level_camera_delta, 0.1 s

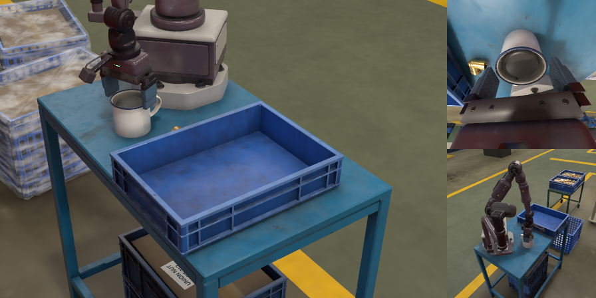R -201 702 1290, 4 100 7, -85 0 53, 94. Camera 791, 0 55 84, 100 0 0

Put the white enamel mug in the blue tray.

R500513500500500500500
